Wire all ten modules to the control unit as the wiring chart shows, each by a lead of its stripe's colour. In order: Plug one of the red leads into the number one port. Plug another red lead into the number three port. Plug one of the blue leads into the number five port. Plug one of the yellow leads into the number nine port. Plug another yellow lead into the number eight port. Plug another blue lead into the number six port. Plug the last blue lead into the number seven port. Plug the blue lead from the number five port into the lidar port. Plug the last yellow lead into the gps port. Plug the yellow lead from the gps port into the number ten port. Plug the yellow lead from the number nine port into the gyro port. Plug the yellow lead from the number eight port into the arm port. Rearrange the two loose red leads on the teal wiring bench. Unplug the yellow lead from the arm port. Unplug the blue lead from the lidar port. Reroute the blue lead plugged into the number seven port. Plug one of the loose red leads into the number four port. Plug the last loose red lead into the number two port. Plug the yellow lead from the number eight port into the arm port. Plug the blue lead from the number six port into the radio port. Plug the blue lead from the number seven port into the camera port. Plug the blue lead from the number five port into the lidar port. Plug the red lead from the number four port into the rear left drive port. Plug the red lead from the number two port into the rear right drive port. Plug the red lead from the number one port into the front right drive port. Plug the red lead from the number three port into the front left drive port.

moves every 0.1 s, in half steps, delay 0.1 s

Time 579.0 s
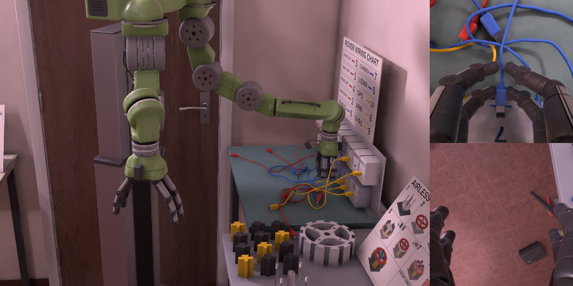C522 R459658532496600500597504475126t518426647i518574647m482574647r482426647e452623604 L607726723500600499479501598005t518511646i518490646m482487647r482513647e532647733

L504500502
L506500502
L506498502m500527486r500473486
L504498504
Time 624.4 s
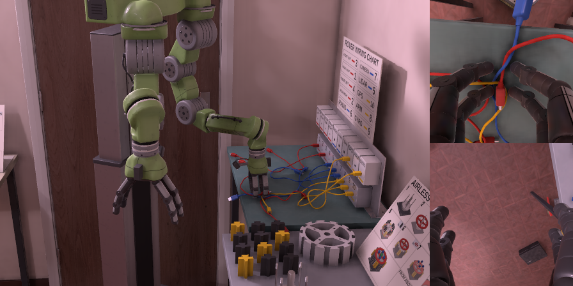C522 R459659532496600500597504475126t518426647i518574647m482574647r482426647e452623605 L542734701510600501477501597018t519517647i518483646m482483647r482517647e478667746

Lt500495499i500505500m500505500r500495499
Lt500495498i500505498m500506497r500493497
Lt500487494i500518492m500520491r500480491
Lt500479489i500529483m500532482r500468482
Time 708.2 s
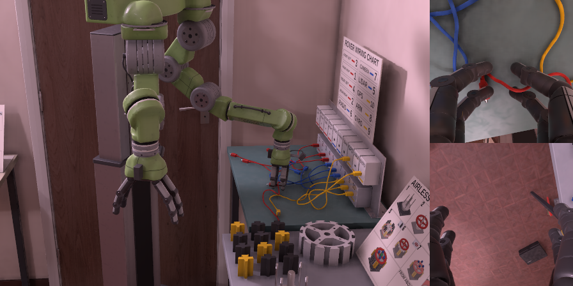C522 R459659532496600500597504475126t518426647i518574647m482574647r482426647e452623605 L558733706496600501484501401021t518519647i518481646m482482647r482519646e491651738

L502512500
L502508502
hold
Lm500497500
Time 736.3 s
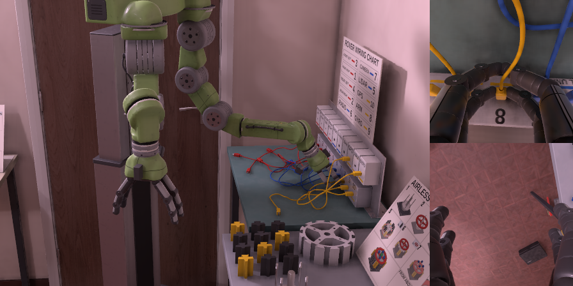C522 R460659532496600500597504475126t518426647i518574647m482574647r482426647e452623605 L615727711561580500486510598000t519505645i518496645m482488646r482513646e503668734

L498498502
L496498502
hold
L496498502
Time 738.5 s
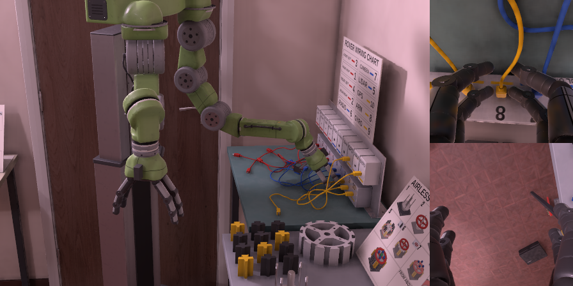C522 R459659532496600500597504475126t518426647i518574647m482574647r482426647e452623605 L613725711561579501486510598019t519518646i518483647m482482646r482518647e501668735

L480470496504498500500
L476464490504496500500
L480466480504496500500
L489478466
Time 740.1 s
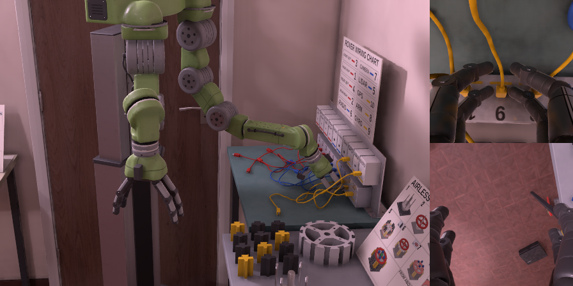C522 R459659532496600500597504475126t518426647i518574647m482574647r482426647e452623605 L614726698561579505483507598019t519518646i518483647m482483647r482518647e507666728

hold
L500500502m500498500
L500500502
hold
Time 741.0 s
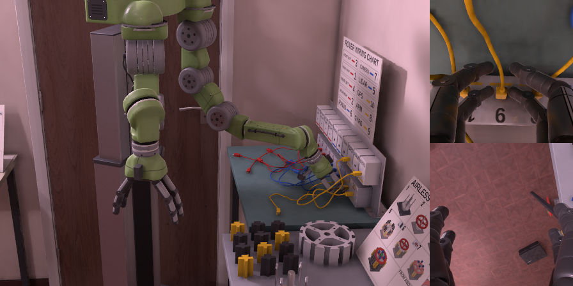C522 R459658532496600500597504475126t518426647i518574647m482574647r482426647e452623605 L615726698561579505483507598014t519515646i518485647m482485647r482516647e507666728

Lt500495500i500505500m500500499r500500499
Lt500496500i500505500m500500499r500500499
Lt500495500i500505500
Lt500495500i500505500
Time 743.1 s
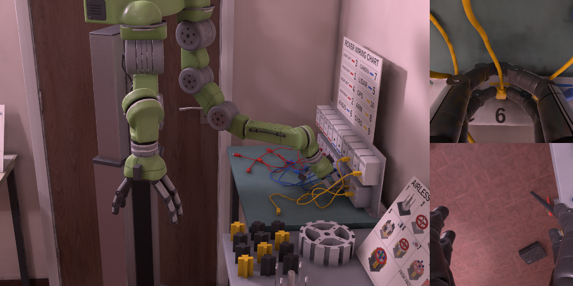C522 R459659532496600500597504475126t518426647i518574647m482574647r482426647e452623605 L616726698560580505483507598000t519503646i518494648m482488646r482513646e509666728

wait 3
L510498504
L508498504500500500500
L506498502
L504498502
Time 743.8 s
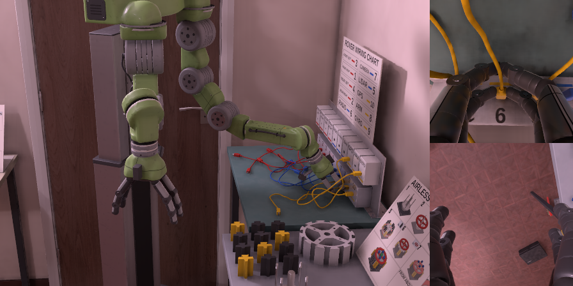C522 R459659532496600500597504475126t518426647i518574647m482574647r482426647e452623605 L616726698560580505483507598000t519503646i518494648m482488646r482513646e508666728

L502498502
L500500502
L498500502
L496500502
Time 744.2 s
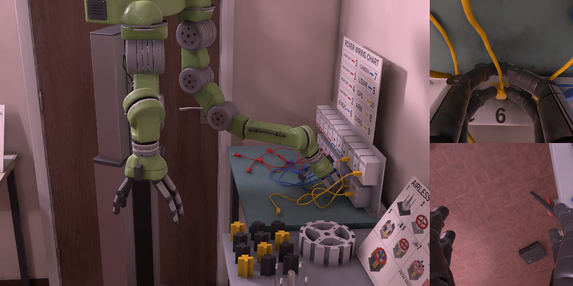C522 R460658532496600500597504475126t518426647i518574647m482574647r482426647e452623605 L615726698560579505483507598000t519503646i518494648m482488646r482513646e508666728

hold
hold
hold
hold
Lt500471480m500540473r500460473
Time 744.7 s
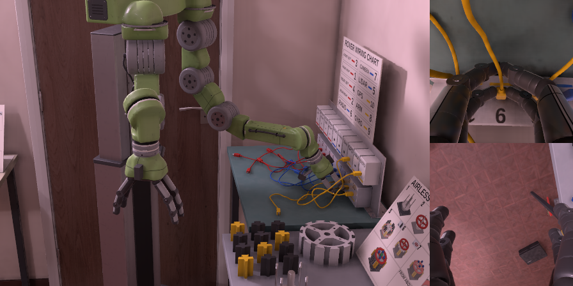C522 R459658532496600500597504475126t518426647i518574647m482574647r482426647e452623605 L615726698560580505483507598000t519503646i518494648m482488646r482513646e508666728

Lt500480487i500533477m500531482r500468482
Lt500499497i500509493m500512495r500488495
Lt500513500i500490498m500496500r500503500
Lt500513501i500488500m500494501r500505501
Lm500494500
Li500493501r500503501
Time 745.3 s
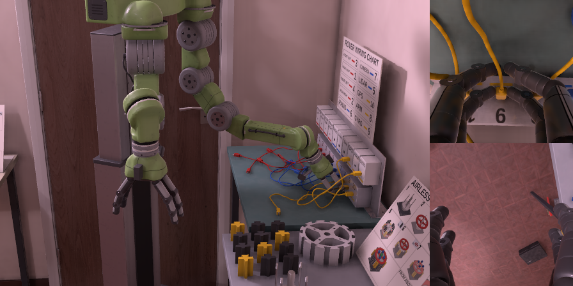C522 R459658532496600500597504475126t518426647i518574647m482574647r482426647e452623605 L615727698560580505483507598012t519515646i518487646m482484646r482517646e507666728

Lm500496500r500501500
hold
Lm500498501
L498498502
hold
L498496502
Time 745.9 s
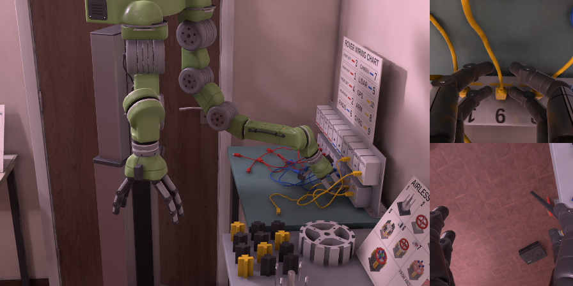C522 R459658532496600500597504475126t518426647i518574647m482574647r482426647e452623605 L615726698560580505483507598019t519518647i518482647m482481647r482518647e507666728

L496494502m500501500
L494490500
L490486500
L486480500
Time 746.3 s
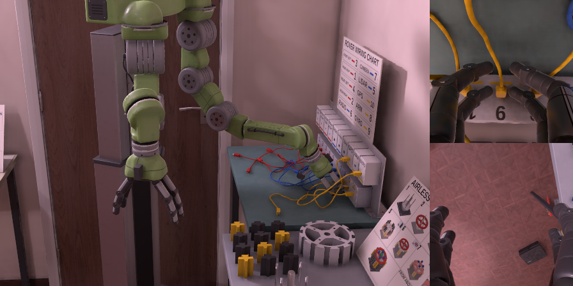C522 R459659532496600500597504475126t518426647i518574647m482574647r482426647e452623605 L614724698561579505483507598019t519518647i518482647m482482647r482518647e506666729

L476468502
L466452503500502502500
L448450507500512508500m500501500
L434456509500522516500
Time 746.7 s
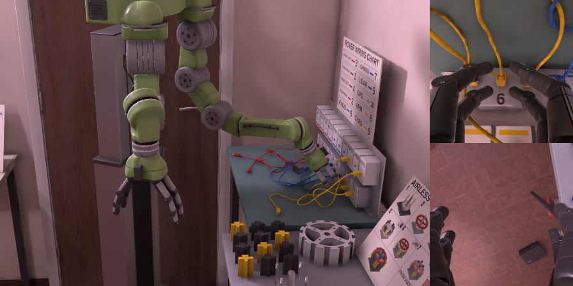C522 R459659532496600500597504475126t518426647i518574647m482574647r482426647e452623605 L606716698559581503487506599019t519518647i518482647m482482647r482518647e501666731

L430466509500528522500
L436472507500530522500
L446482503502532520500
L456490497504534518500
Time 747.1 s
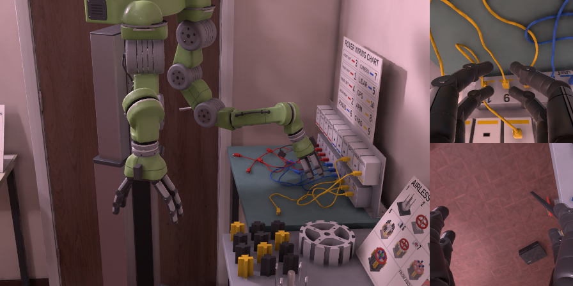C522 R459658532496600500597504475126t518426647i518574647m482574647r482426647e452623605 L593711698546588492508505600019t519518647i518482647m482483647r482518647e494665735

L466498489504536516500
L472504483504538514500
L476506482504538512500
L476504482504536512500
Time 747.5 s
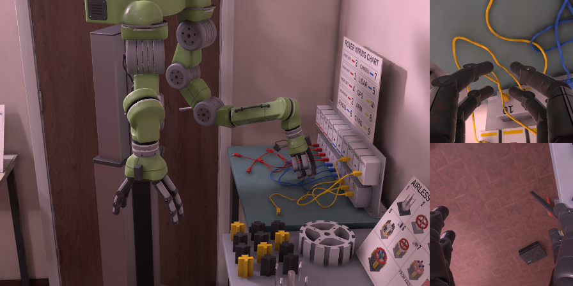C522 R459659532496600500597504475126t518426647i518574647m482574647r482426647e452623605 L587712693534593484533503594019t519518647i518482647m482483647r482518647e495664735

L476504482504536512500
L474506480504536510500
L474506480506536508500
L476504480508536508500
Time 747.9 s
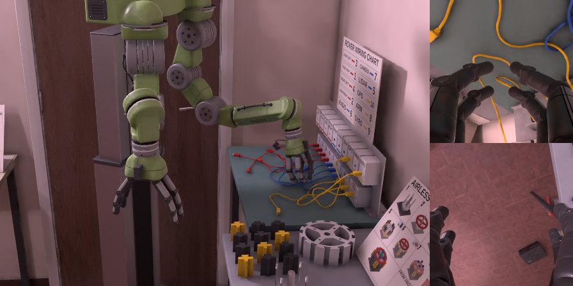C522 R459658532496600500597504475126t518426647i518574647m482574647r482426647e452623605 L582713687523595481557503582019t519518647i518482647m482483647r482518647e497663734

L476504482508536508500
L474504482508538508500
L474504480508538508500
L476504480508536508500
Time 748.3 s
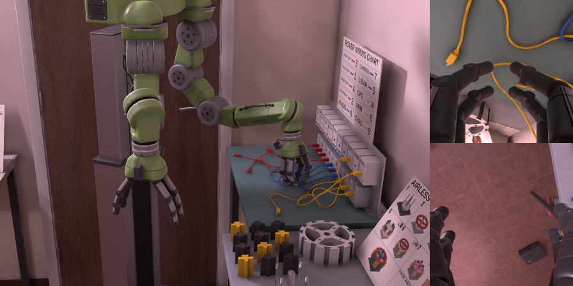C522 R459659532496600500597504475126t518426647i518574647m482574647r482426647e452623605 L577714682514597482575502566019t519518647i518482647m482483647r482518647e499662732

L476504480508536506500
L476504480508536506500
L474504480510536504500
L474504480510536504500
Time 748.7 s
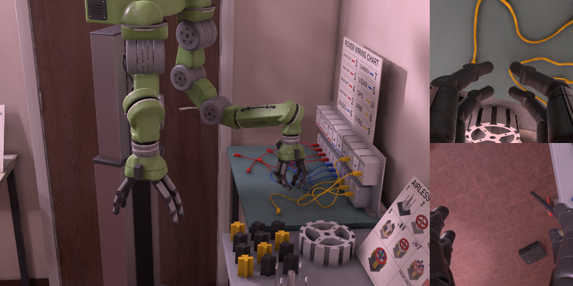C522 R459659532496600500597504475126t518426647i518574647m482574647r482426647e452623605 L571716676505599487591501541019t519518647i518482647m482483647r482518647e501661728

L474504480510536504500
L474506480510536502500
L472512481510534502500
L468520483510530500500
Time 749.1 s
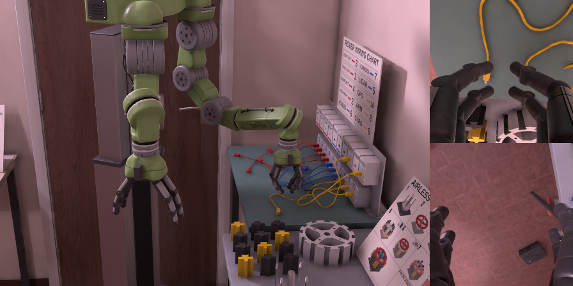C522 R459659532496600500597504475126t518426647i518574647m482574647r482426647e452623605 L565718671500600494599501516019t519518647i518482647m482483647r482518647e502660725

L472526489506520500500
L476528496502510500500
L482526500
L486520502
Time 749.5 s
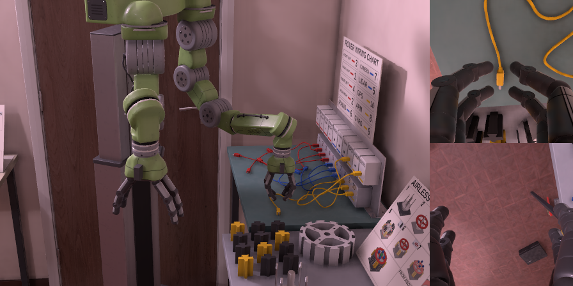C522 R459659532496600500597504475126t518426647i518574647m482574647r482426647e452623605 L559724668500600497600500506019t519518647i518482647m482483647r482518647e500662725

L490516502
L492512500
L494508500
L498504502
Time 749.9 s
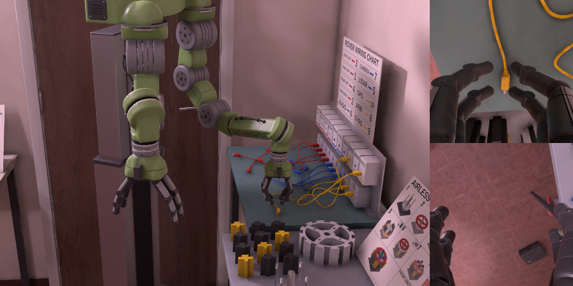C522 R459659532496600500597504475126t518426647i518574647m482574647r482426647e452623605 L558727668500600497600500507019t519518647i518482647m482483647r482518647e499663725

hold
hold
hold
L498504504t500505500i500495500m500495500r500504500
L498510504t500507500i500493500m500493500r500507500
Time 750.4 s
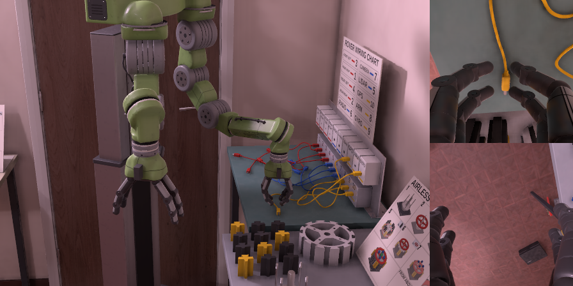C522 R459658532496600500597504475126t518426647i518574647m482574647r482426647e452623605 L558727668500600497600500507021t519519647i518481647m482482647r482519647e499663725

L498514502r500506500
L500516502m500496500
L500516504
L498512504
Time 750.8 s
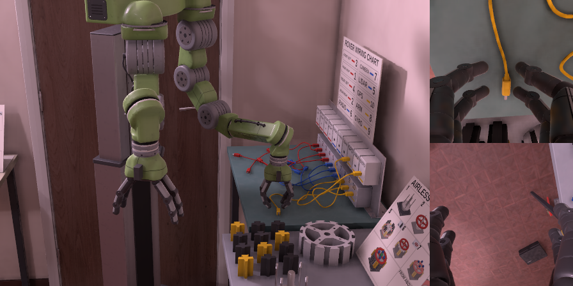C522 R459659532496600500597504475126t518426647i518574647m482574647r482426647e452623605 L558731668500600497600501507033t519524647i518475647m482476647r482524647e499664725

L496508504
L492504504
L490502504
L488500502
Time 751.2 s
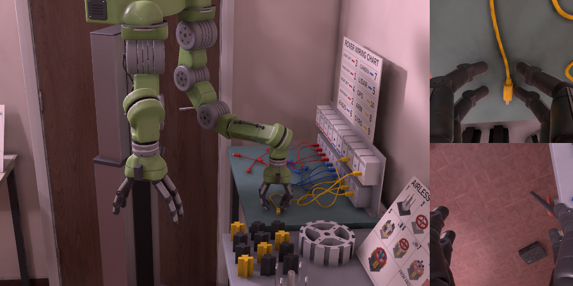C522 R459658532496600500597504475126t518426647i518574647m482574647r482426647e452623605 L557732669500600497600500507033t519524647i518475647m482475647r482525647e498665726

L486498502
L486498502
L490498502
L492500502
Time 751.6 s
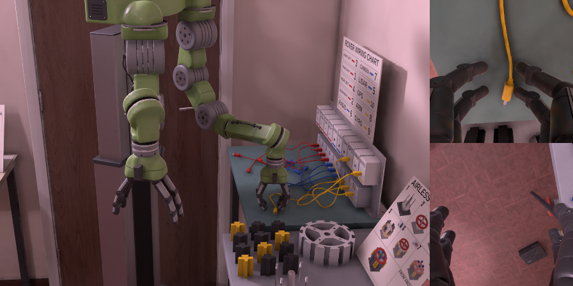C522 R459659532496600500597504475126t518426647i518574647m482574647r482426647e452623605 L554732669500600497600500507033t519524647i518475647m482475647r482525647e497665727

L494500502
hold
hold
hold
L500496502
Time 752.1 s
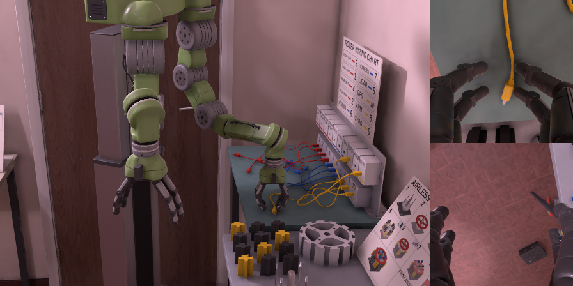C522 R459659532496600500597504475126t518426647i518574647m482574647r482426647e452623605 L554732669500600497600500507033t519524647i518475647m482475647r482525647e496665727

L500492502
L504488502
L506484502500502500500
L516486500500508500500
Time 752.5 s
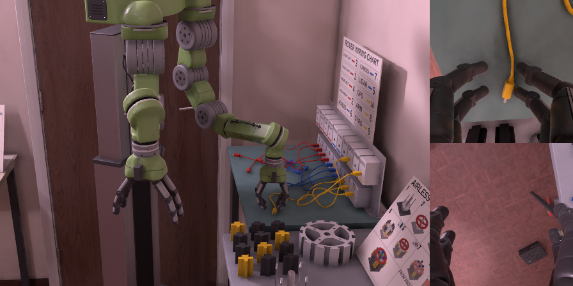C522 R459659532496600500597504475126t518426647i518574647m482574647r482426647e452623605 L554731669500600497600500507033t519524647i518475647m482475647r482525647e497664727

L524490496500514500500
L528494493500518500500
L528498495500520500500
L526500498498516500500
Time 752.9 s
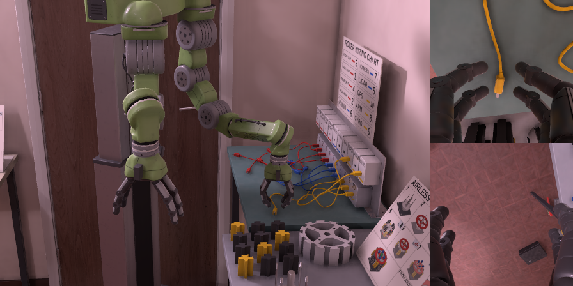C522 R459659532496600500597504475126t518426647i518574647m482574647r482426647e452623605 L559729667499600497600501496033t519524647i518475647m482475647r482525647e501663724

L522500498498512500500
L512500500500508500500
L504502502500506498500
hold
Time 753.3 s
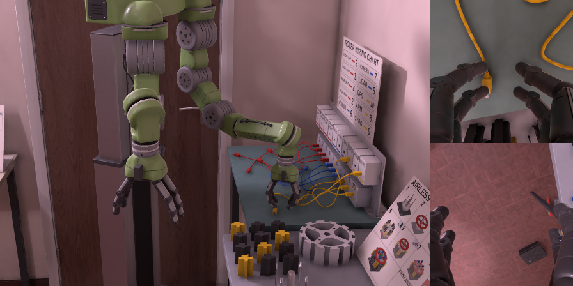C522 R459659532496600500597504475126t518426647i518574647m482574647r482426647e452623605 L563729666499600497599501488033t519524647i518475647m482475647r482525647e503663722

hold
Le504512496
hold
hold
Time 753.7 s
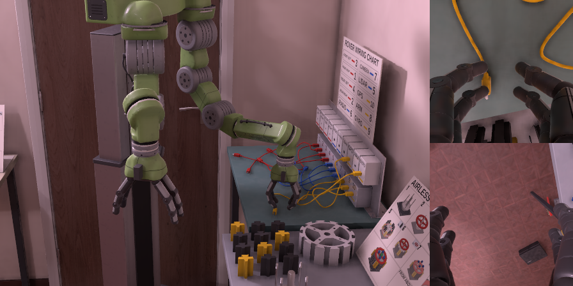C522 R459658532496600500597504475126t518426647i518574647m482574647r482426647e452623605 L563730666499600497599500487033t519524647i518475647m482475647r482525647e503663722

L500502502
L500504504
L498506504
hold
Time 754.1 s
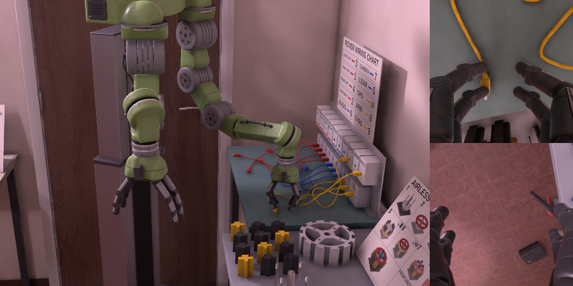C522 R459659532496600500597504475126t518426647i518574647m482574647r482426647e452623605 L563730666499600497599500487033t519524647i518475647m482475647r482525647e503664722

L496502502
L494502504
L490502504
L488500504m500498501
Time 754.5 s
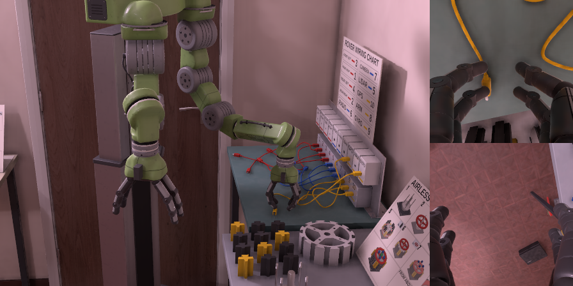C522 R459659532496600500597504475126t518426647i518574647m482574647r482426647e452623605 L563731666499600497599500487033t519524647i518475647m482477646r482525647e503664723

L488500504m500497501
L486502506m500496501
L486504506
L486504506m500496501
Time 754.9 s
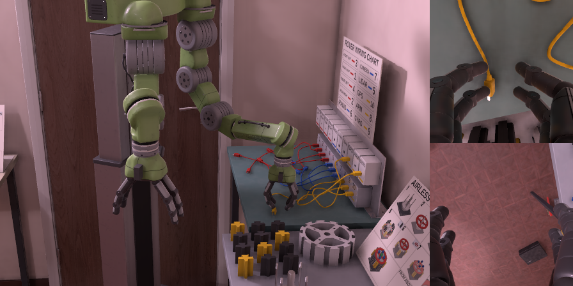C522 R459658532496600500597504475126t518426647i518574647m482574647r482426647e452623605 L560731667499600497599500487033t519524647i518475647m482475647r482525647e501665724

L488502504m500499500
L488502504m500501500
L492502504
hold
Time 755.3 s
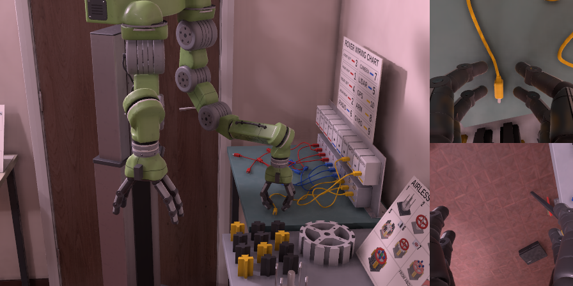C522 R459659532496600500597504475126t518426647i518574647m482574647r482426647e452623605 L558732667499600497599500487033t519524647i518475647m482474647r482525647e500665725

L498500502
hold
L500498502
L506494502
L510490500
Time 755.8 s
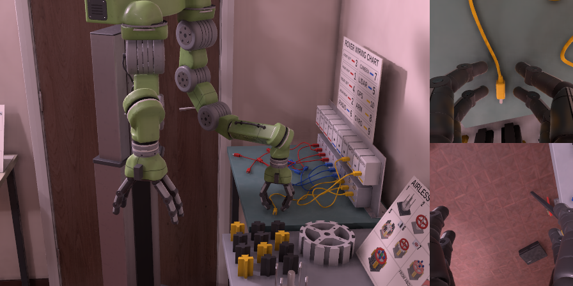C522 R459659532496600500597504475126t518426647i518574647m482574647r482426647e452623605 L558732667499600497599500487033t519524647i518475647m482475647r482525647e499665725

L514490498
L518492498
L520494496
L518498498
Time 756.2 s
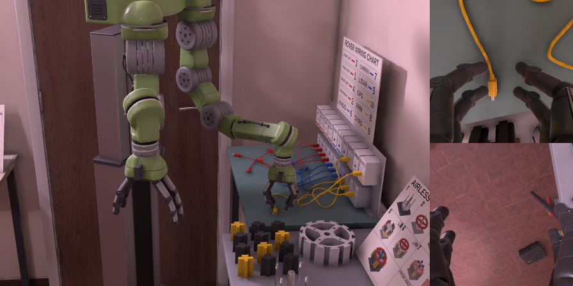C522 R459659532496600500597504475126t518426647i518574647m482574647r482426647e452623605 L562730666499600497599500487033t519524647i518475647m482475647r482525647e503664723

L512502500
L504504502
L500506502
L498506502
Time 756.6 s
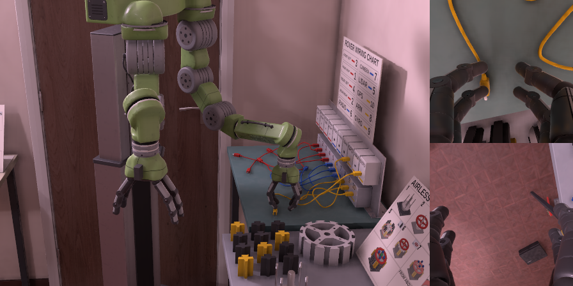C522 R459658532496600500597504475126t518426647i518574647m482574647r482426647e452623605 L564730666499600497599500487033t519524647i518475647m482475647r482525647e504664722

L496506504
L494504504
L492504504
L490504504
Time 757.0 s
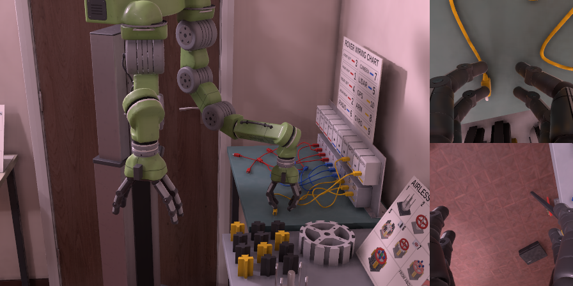C522 R459659532496600500597504475126t518426647i518574647m482574647r482426647e452623605 L563731666499600497599500487033t519524647i518475647m482477646r482525647e503664722

L488502506
L486502506m500496501
L488502504
L490504504m500494502
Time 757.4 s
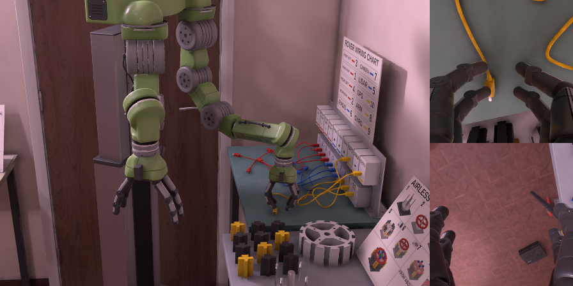C522 R459658532496600500597504475126t518426647i518574647m482574647r482426647e452623605 L561731666499600497599500487033t519524647i518475647m482478646r482525647e502664723

Lm500494502
L496504504
hold
Lm500501500
